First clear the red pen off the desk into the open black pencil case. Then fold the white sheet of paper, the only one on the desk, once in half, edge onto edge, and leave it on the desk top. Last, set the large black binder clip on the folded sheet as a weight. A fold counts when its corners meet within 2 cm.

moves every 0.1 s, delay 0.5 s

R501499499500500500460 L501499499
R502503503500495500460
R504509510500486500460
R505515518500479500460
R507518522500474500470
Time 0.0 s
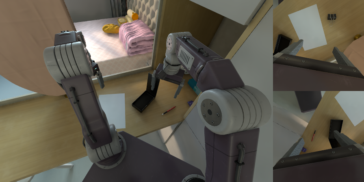C552 R532617343500600500410500543110e545550281 L433628368500600500410500543110e456544310

R507519523500471500500
R508519523501471501500
R508520521501471501500
R508519519501471500500
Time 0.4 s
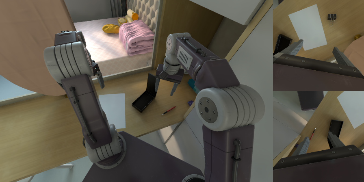C552 R533620347500600500405500531070e545552283 L433628368500600500410500543110e456544310

R509519517501471500500
R509519515501471500500
R510520513501471500500
R510519510501471500500
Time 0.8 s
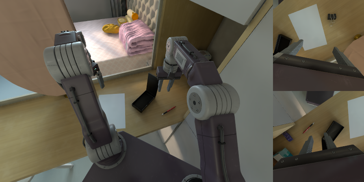C552 R536628356499600499400499491040e545561292 L433628368500600500410500543110e456544310

R511519507501471500500
R511519505501471500500
R511519502501471500500
R511519500500471500500
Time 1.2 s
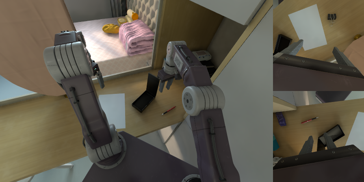C552 R539636364499600499413499451040e546571300 L433628368500600500410500543110e456544310

R511518497500471500500
R510519495501471500500
R510519492501471500500
R511518489501471500500
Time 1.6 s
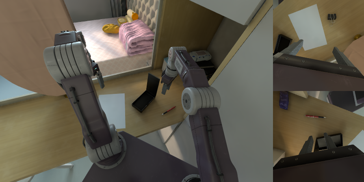C552 R544646367499600500445499417040e549577303 L433628368500600500410500543110e456544310

R511518487500471500500
R511519485500471500500
R510519484500471500500
R509517485501471500500
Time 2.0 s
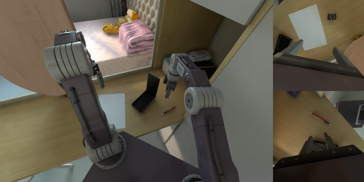C552 R548653366499600500479499402040e550576303 L433628368500600500410500543110e456544310

R508519486500474500500
R508523487500479500500
R506526490500487500500
R503526494
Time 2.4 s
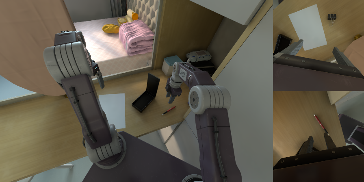C552 R552662361500600499520499402040e552573301 L433628368500600500410500543110e456544310

R501519498
hold
R500501499
hold
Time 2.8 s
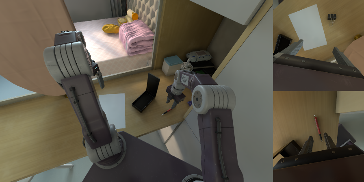C552 R556672355500600499553500415040e554572301 L433628368500600500410500543110e456544310

hold
hold
hold
R501498498
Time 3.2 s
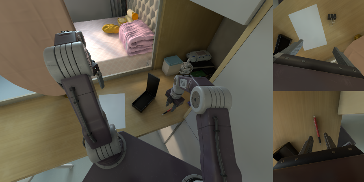C552 R556678355500600499554500416040e554574302 L433628368500600500410500543110e456544310

hold
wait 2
R503509501
R505518504501500500500
R505520503
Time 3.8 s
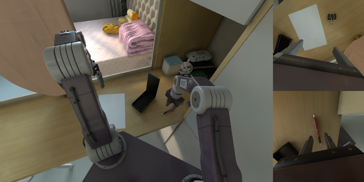C552 R556677355500600499554500416040e554574302 L433628368500600500410500543110e456544310

R503516501
R502510500
hold
hold
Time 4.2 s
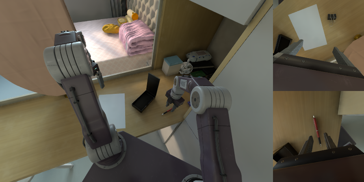C552 R557680355500600499554500416040e555575303 L433628368500600500410500543110e456544310

hold
R500500499
R500503499
R500505499500499499500
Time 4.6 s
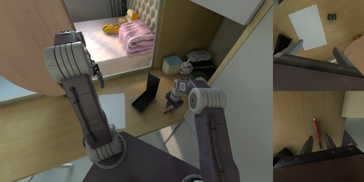C552 R558686356500600500554500416040e556580305 L433628368500600500410500543110e456544310

R500505498
R500504499
R500505499
R500505499
R500505499
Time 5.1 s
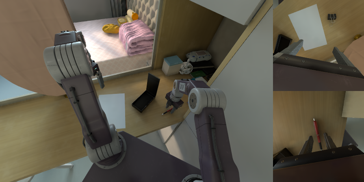C552 R558687356500600500554500416040e556580305 L433628368500600500410500543110e456544310

R500499499
hold
hold
hold
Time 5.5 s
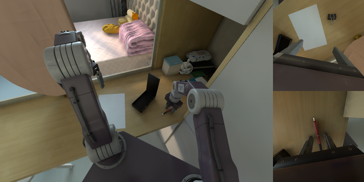C552 R558689356501600500555500416040e555582306 L433628368500600500410500543110e456544310

R501499498
hold
R501499499500500500460
R501498499500500501500
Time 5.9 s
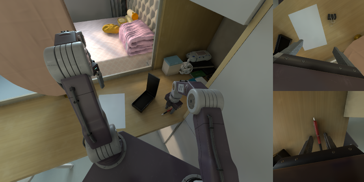C552 R557689356501600500555500416040e555582306 L433628368500600500410500543110e456544310

R501498499500501501500
hold
hold
hold
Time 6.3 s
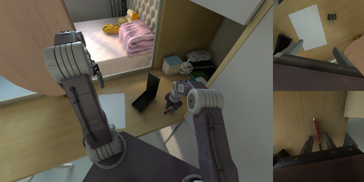C552 R558689356501600500555500416033e555582306 L433628368500600500410500543110e456544310

R495489500501508501500
R489478502501517501500
R482471503501524501500
R478471504500529502500
R480479503500533503500
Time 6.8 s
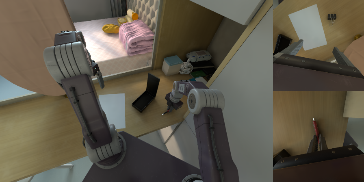C552 R558689356500600500554500416009e556582306 L433628368500600500410500543110e456544310

R484488503500534503500
R486493503500535503500
R486494503500535503500
R485495503499535503500
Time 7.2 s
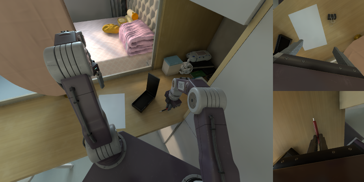C552 R553682357499600502535502406009e553577304 L433628368500600500410500543110e456544310

R483496504499535503500
R482497504500536503500
R483497505500536503500
R483497505500535503500
